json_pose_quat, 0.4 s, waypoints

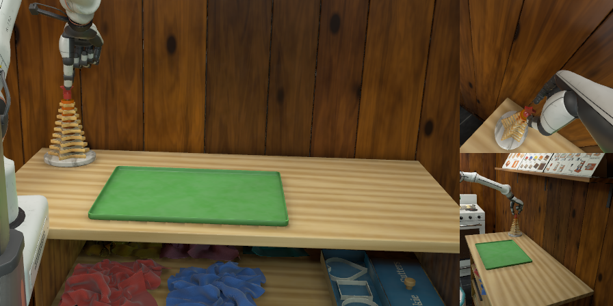R 844 -103 238, 7 13 -99, 100 -5 6, 20, tips 21 38 176, 21 95 178, 9 62 96, -14 58 85, -31 57 77. Base. Camera -947 -254 573, 94 -17 -29, -17 -99 3
{"arm": {"position": [0.844, -0.103, 0.238], "rotation": [0.025, -0.723, -0.687, -0.071], "gripper": 0.020, "thumb": [0.021, 0.038, 0.176], "index": [0.021, 0.095, 0.178], "middle": [0.009, 0.062, 0.096], "ring": [-0.014, 0.058, 0.085], "little": [-0.031, 0.057, 0.077]}, "base": [0.000, 0.000, 0.000]}

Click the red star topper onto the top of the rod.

{"arm": {"position": [0.825, -0.148, 0.263], "gripper": 0.035, "thumb": [0.021, 0.028, 0.176], "index": [0.021, 0.105, 0.178], "middle": [0.008, 0.062, 0.102], "ring": [-0.014, 0.057, 0.093], "little": [-0.031, 0.056, 0.084]}}
